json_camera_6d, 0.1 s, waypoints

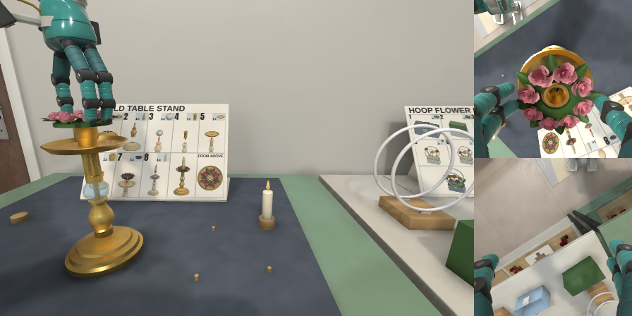R 420 -44 3, 2 96 29, -85 -13 50, 126, tips 0 -75 146, 12 74 147, -12 74 147. L -244 -73 351, 0 96 27, -82 -15 55, 93, tips 0 59 146, 12 -53 147, -12 -50 147. Base. Camera 295, 0 -96 -26
{"right": {"position": [0.420, -0.044, 0.003], "rotation": [-0.520, 0.263, -0.813, -0.854, -0.132, 0.503], "gripper": 0.126, "thumb": [0.000, -0.075, 0.146], "index": [0.012, 0.074, 0.147], "middle": [-0.012, 0.074, 0.147]}, "left": {"position": [-0.244, -0.073, 0.351], "rotation": [-0.567, 0.219, -0.794, -0.823, -0.149, 0.547], "gripper": 0.093, "thumb": [0.000, 0.059, 0.146], "index": [0.012, -0.053, 0.147], "middle": [-0.012, -0.050, 0.147]}, "base": [0.000, 0.000, 0.000]}

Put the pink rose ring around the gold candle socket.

{"right": {"position": [0.420, -0.044, 0.003], "rotation": [-0.520, 0.252, -0.816, -0.854, -0.135, 0.503], "gripper": 0.126, "thumb": [0.000, -0.075, 0.146], "index": [0.012, 0.074, 0.147], "middle": [-0.012, 0.074, 0.147]}, "left": {"position": [-0.244, -0.069, 0.353], "rotation": [-0.574, 0.218, -0.789, -0.819, -0.151, 0.554], "gripper": 0.078, "thumb": [0.000, 0.049, 0.147], "index": [0.012, -0.043, 0.147], "middle": [-0.012, -0.043, 0.147]}, "base": [0.000, 0.000, 0.000]}
